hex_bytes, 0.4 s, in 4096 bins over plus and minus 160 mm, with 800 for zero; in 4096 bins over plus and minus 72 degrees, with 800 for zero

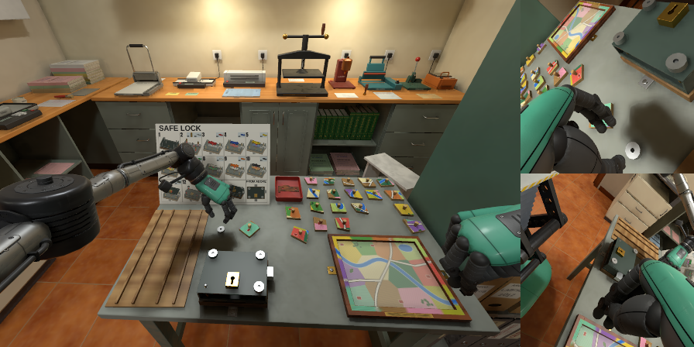R 288 314 155, 0 100 0, -100 0 8, 0, tips 14 61 117, 22 45 124, 5 40 120, -10 42 58, -21 41 53. L -132 520 472, 0 100 0, -95 0 32, 35, tips 15 -22 124, 24 -72 125, 6 -72 125, -10 -40 66, -22 -39 59. Base. Head 6 34. Camera 1396, 0 60 80, 100 1 0

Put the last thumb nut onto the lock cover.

800800800800800800FFF8057EF80D80480D7FD80D81580C8017FA8178008008007FE8039438017FE6EAA2C800800800800800800800800800800800800800800800800800800800800
